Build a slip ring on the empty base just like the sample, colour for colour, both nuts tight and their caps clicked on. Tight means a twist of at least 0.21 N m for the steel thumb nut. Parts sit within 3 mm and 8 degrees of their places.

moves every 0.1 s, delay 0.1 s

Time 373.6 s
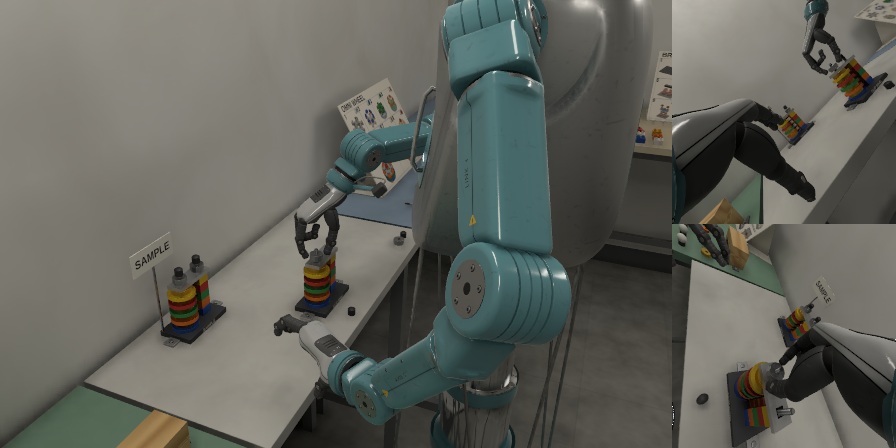C526 R486642516500600500407500464018t516524624i516571626m506544570e564591573 L482654446459577549549564441096t515512623i521394624m504394625e538576373

Rt483508500i515492500
Rt490509500i509492500
Rt499509499i502492499
Rt506510499i495491498
Rt508509499i494490498
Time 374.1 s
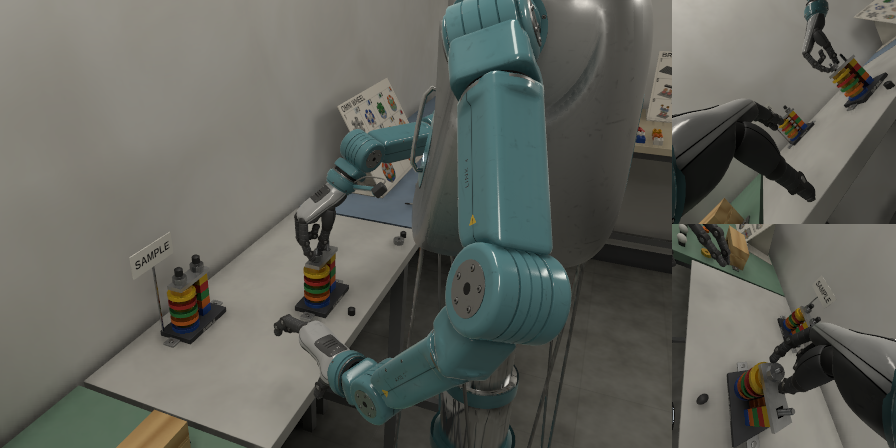C526 R486642516500600500407500464003t499535624i531561625m506544570e564591573 L482654446459577549549564441096t515512623i521394624m504394625e538576373

Rt507504500i495493499
Rt508503499i496494498
Rt509503499i495495497
Rt510503499i494495497
Rt510504498i492495497
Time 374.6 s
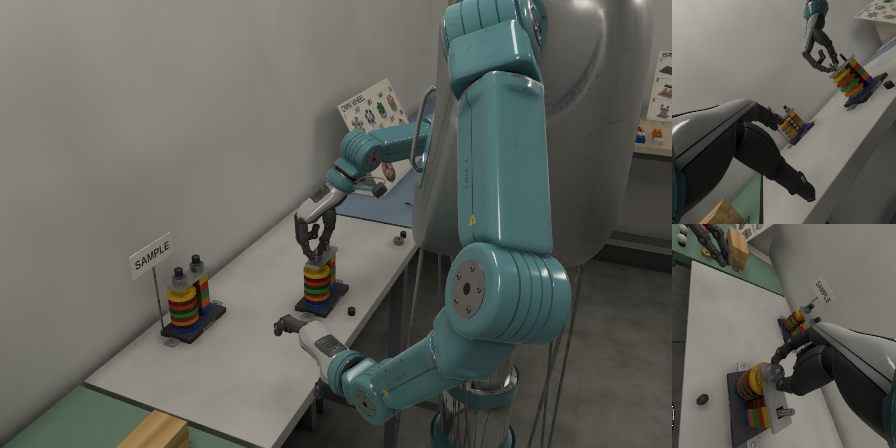C526 R486642516500600500407500464005t504534624i527562625m506544570e564591573 L482654446459577549549564441096t515512623i521394624m504394625e538576373

Rt511505498i492494498
Rt511506498i493493498
Rt510508498i495492498
Rt508509498
Rt504498500i498502500
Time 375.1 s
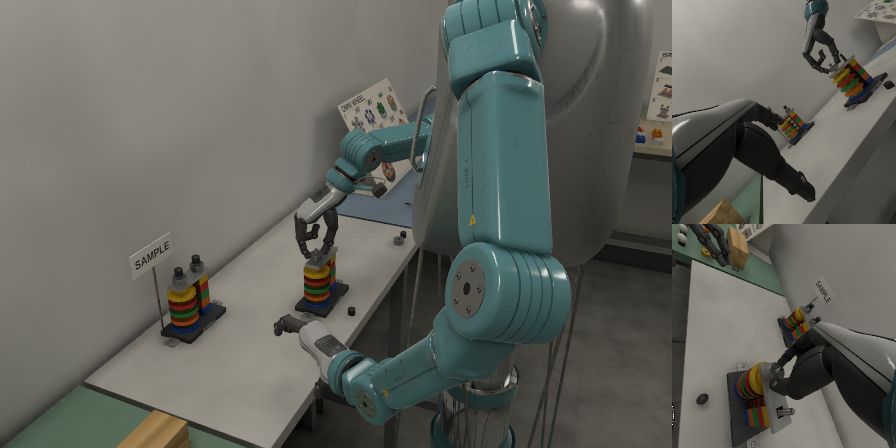C526 R486642516500600500407500464011t514529624i516566626m506544570e564591573 L482654446459577549549564441096t515512623i521394624m504394625e538576373

Rt502495500i498505500
Rt500495500i499505500
Rt494497500i505503500
Rt486501500i512498500
Rt483506500i516494500
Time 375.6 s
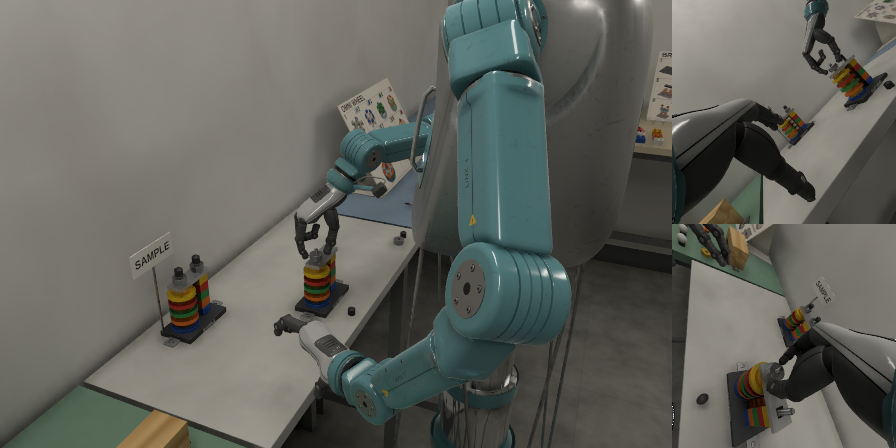C526 R486642516500600500407500464018t515524624i516571626m506544570e564591573 L482654446459577549549564441096t515512623i521394624m504394625e538576373

Rt487509500i513492500
Rt495509499i505492499
Rt503510499i497491498
Rt508510499i494490498
Rt508505500
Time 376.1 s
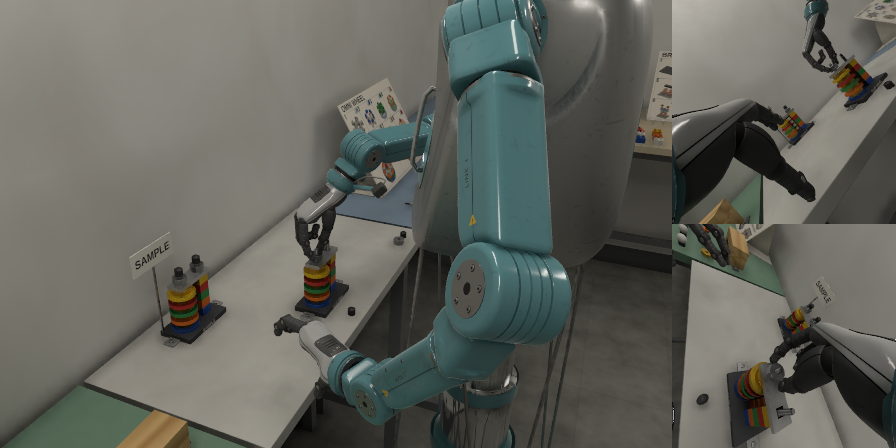C526 R486642516500600500407500464003t499535624i531561625m506544570e564591573 L482654446459577549549564441096t515512623i521394624m504394625e538576373

Rt507504500i495494499
Rt508504499i495495498
Rt509503499i494495498
Rt510503498i493495497
Rt511504498i492495497
